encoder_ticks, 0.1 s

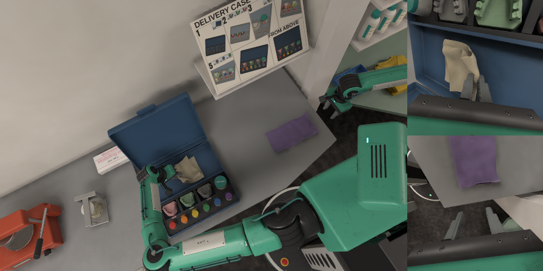R joints 75 64 -95 130 -104 73 -23, 417 -239 106, 0 14 -99, 100 0 0, 45. L joints 50 78 -74 86 114 -64 -4, 497 511 36, 2 -47 -88, 0 88 -47, 10. Torso joints 734. Base. Camera 55 383 1365, 39 -5 -92, -43 -89 -14
2902,2771,966,3524,863,2874,1790,45,2614,2933,1211,3026,3342,1315,1999,10,734,0,0,2048

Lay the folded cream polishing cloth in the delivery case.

2902,2771,966,3524,864,2875,1790,45,2618,2936,1214,3009,3325,1304,1992,5,734,0,0,2048
